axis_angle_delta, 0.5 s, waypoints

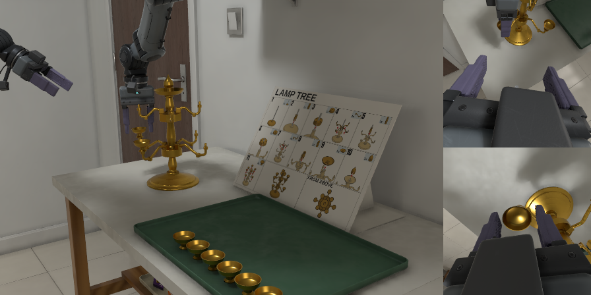R 418 59 147, 0 0 -100, 56 -83 0, 57. L 309 238 275, 24 -77 -59, -95 -30 0, 94. Base. Camera -828 -702 450, 90 36 -25, 37 -93 -2

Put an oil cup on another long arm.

right position: -1.7 0.2 10.2
left position: 0.0 0.0 0.0
base: 0.0 0.0 0.0
